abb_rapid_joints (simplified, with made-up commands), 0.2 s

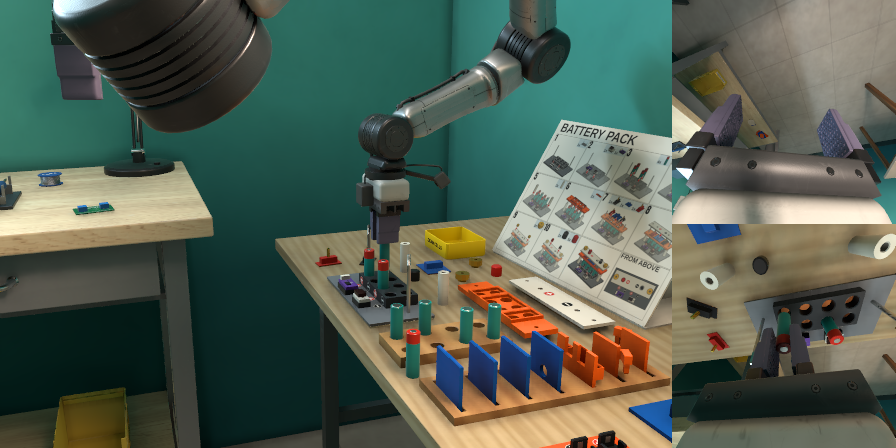R joints -13 46 -34 108 29 -70 9, 242 -316 99, 0 0 -100, -51 86 0, 17. L joints 38 35 -43 117 56 -115 57, 442 193 394, 0 0 -100, 0 100 0, 94. Torso joints 583. Base. Camera 56 836 439, 22 -94 -26, -97 -23 -1
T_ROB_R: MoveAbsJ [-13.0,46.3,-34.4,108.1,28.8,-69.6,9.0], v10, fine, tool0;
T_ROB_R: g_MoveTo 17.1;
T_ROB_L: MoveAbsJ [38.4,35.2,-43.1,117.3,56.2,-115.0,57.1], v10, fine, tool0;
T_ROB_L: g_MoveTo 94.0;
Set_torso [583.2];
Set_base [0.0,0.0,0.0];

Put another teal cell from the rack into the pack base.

T_ROB_R: MoveAbsJ [-13.0,46.0,-34.6,107.4,28.6,-69.1,8.8], v30, fine, tool0;
T_ROB_R: g_MoveTo 8.4;
